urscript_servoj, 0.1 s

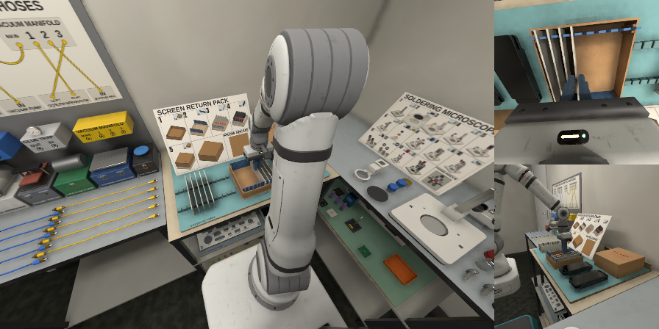R joints 17 10 125 0 45 -17, 437 -115 77, 0 0 -100, 0 100 0, 8. Torso joints 380. Base. Head -23 46. Camera -2 119 612, 64 -27 -72, -39 -92 0
servoj([0.2959, 0.1775, 2.1858, -0.0013, 0.7816, -0.2928])
rq_move(237)
set_torso([0.380])
set_base([0.000, 0.000, 0.0000])
set_head([-0.3994, 0.8094])

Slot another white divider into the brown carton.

servoj([0.2643, 0.1379, 2.1710, -0.0012, 0.8363, -0.2614])
rq_move(234)
